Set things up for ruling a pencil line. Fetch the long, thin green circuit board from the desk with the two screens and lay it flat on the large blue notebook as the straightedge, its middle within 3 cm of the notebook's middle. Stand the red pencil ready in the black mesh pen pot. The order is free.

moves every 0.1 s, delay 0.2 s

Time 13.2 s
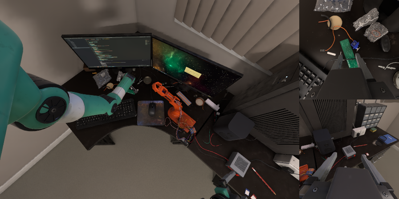C568 R597642210582554522526500403080e489622182 L449705360469593522559500581042e449622296 E575568

hold
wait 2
L500504500
L500508500
L500513500500499500500
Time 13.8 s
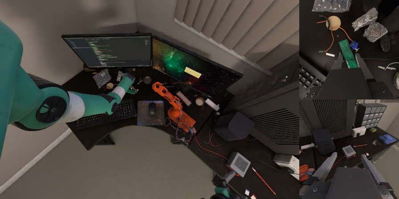C568 R597642210582554521525500403080e489622182 L449705361470593522559500581042e449622296 E575568

L500514501500498500500
L501512500499494500500
L501509499500490500497
L502505498500484500500
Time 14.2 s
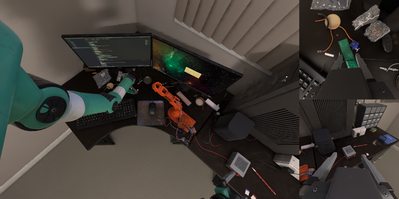C568 R597642210582554521526500403080e489622182 L449709361469593522558500582042e450621299 E575568

L502503497500481500500
L501503496500481500500
L501503496500484500500
L501503496500489499500
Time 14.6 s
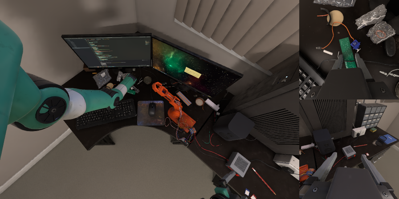C568 R597642210582554522526500403080e489622182 L450710361466592517545500589039e453618305 E575568

hold
hold
hold
hold
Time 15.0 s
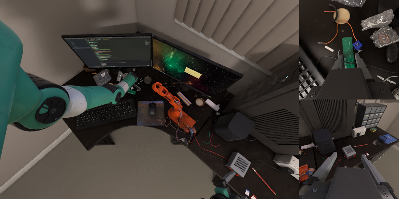C568 R596642211581554522526500403080e489622182 L450710360464592513535500594039e454617307 E575568

L501503497499500499461
hold
hold
hold
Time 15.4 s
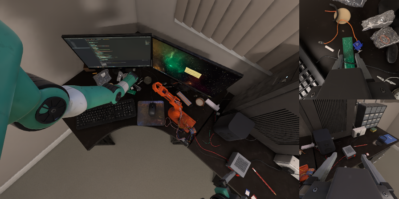C568 R597642210582554522525500403080e489622182 L450710360464592513534500594034e454616307 E575568

L499503498500500500500
L499501498500500501500
L498498498501500503500
L497493499502500507500
L495488501504500510500
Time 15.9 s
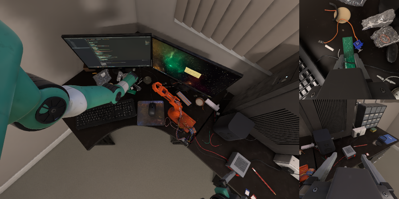C568 R597642210582554522525500403080e489622182 L450710360464593513534500594033e454617307 E575568

L489486504504500512500
L481487506504500512500
L472491509
L465494513502500505500
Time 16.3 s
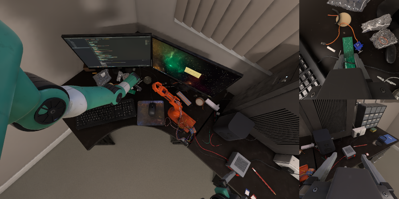C568 R597642210582554521525500403080e489622182 L448707360456588516534500594033e456617306 E575568

L460497514
L458499515
L457499515
L458499515
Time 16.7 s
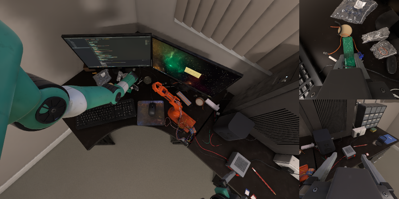C568 R597642210581554522526500403080e489622182 L438705364451585517534500594033e452617307 E575568

L460495513500500499500
L463489510499500496500
L470480504497501492500
L480471496496502489500
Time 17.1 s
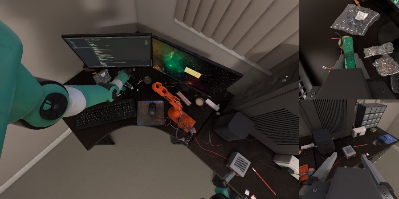C568 R597642210581554522526500403080e489622182 L426705368451586517534500594033e446617309 E575568

L497467485495506489500
L515467473496510490500
L532471461497515494500
L543474453498518497500
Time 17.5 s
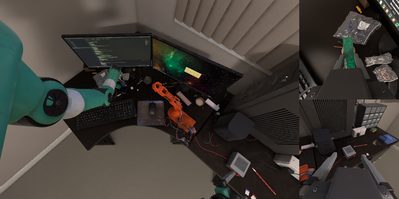C568 R597642210581554521526500403080e489622182 L420697367461591515537500593033e441622299 E575568

L550477449499520499500
L553478447499521500500
L554478446499522500500
L554478446499522500500
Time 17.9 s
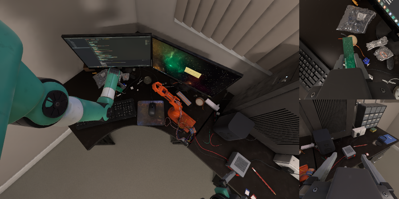C568 R597642210582554521525500403080e489622182 L432688354468592520553500585033e441626281 E575568

L554478446499522499500
L554479446499521499500
L554479446499521499500
L554479446499521500500
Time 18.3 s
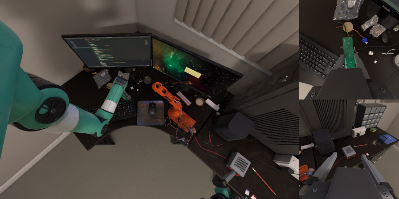C568 R597642210582554521525500403080e489622182 L448682339473592527570500571033e437626268 E575568

L553479447499521500500
L550481450499520500500
L541484458499517500500
L531489468499513500500
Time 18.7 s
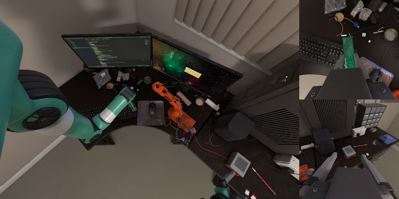C568 R597642210582554521525500403080e489622182 L464675323479592533584500554033e431626266 E575568

L519493480
hold
hold
hold
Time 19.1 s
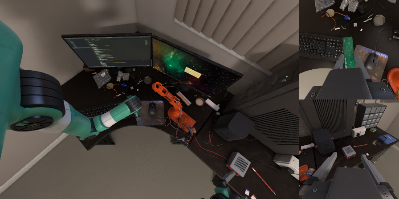C568 R597642210582554521525500403080e489622182 L473671313483592535591500542033e431626268 E575568

hold
hold
B500499499
B503494494
B509484483
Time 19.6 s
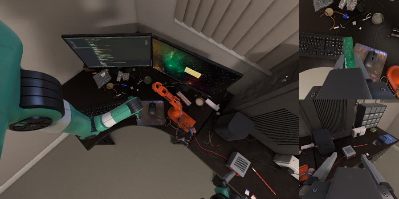C568 R597642210582554521525500403080e489622182 L474671313484593534591500542033e431626269 E575568

B516472469
B522461457
B526451447
B530444440
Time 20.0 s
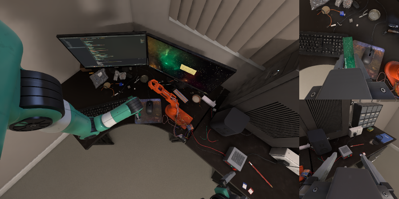C567 R600645203582554519522500403080e493626175 L481674309485593535592500539033e439629265 E575568

B532440435
B532439434
B531440435
B529444439
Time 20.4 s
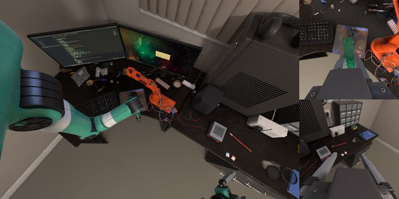C569 R603645196582554518521500402080e495626169 L485675303485592535593500538033e443630259 E575568

B526451447
B521461457
B516472469
B509484481
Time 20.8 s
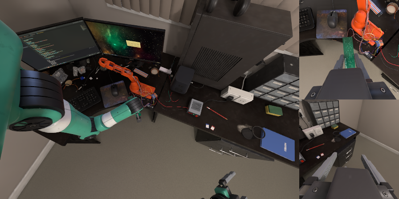C568 R597643202582554520524500403080e489624174 L476672307484592535592501540033e434627262 E575568

B505494492
B506500497
B513502496
B522502492
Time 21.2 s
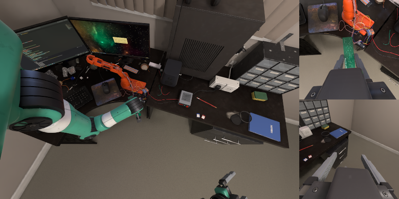C568 R598644211581554522526500403080e491625183 L476674313484592534591501542033e433628269 E575568

B531502487
B539501484
B546501481
B552501479
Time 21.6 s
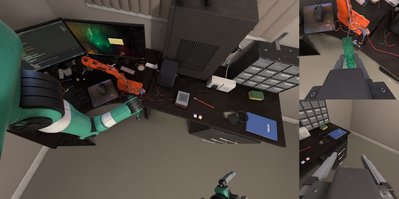C568 R603645208582554521525500403080e498625181 L481674312484593534591500541033e441629268 E575568

B558502476
B563502474
B568503472
B572503471
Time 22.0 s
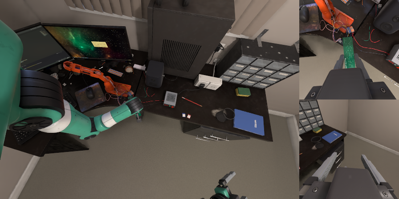C568 R600647208582554520524500403080e494627183 L479676313484592535592500540033e439631271 E575568

B575503470
B577502469
B578502468
B579502468
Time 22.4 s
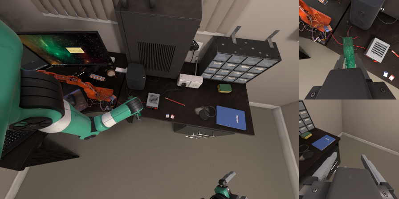C568 R605646211582554520524500403080e500626184 L484675315484592535591500541033e445630272 E575568

B578502468
B577502468
B574502469
B572502471
